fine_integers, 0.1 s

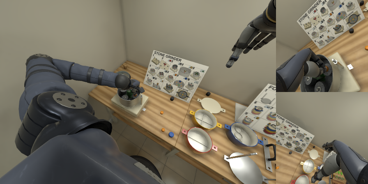R 550 2 517, 0 0 -100, 100 0 0, 96, tips 15 -12 123, 21 106 124, 4 106 125, -13 107 122, -28 104 102. L 427 338 160, 0 0 -100, -98 -21 0, 0, tips 15 -39 125, 17 -52 126, 6 -43 74, -10 -40 66, -21 -39 60. Base. Head 40 52. Camera 108 49 711, 48 40 -78, 64 -77 0
54965,242,51724,22214,22214,-8,9600,1493,-1199,12308,2112,10565,12424,394,10618,12530,-1256,10668,12163,-2816,10436,10223,42688,33835,15954,24440,-19733,78,0,1502,-3945,12484,1653,-5216,12572,617,-4339,7416,-1003,-4013,6629,-2121,-3870,5973,0,0,0,6984,9004

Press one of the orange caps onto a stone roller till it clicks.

54953,227,51711,22214,22215,-5,9600,1493,-1193,12310,2112,10562,12425,393,10616,12531,-1256,10666,12164,-2816,10434,10224,42701,33849,15636,24435,-19735,74,0,1602,-4745,12184,1853,-4316,12272,617,-4339,7316,-1003,-4013,6429,-2068,-3881,5915,-12,3,0,6972,9000
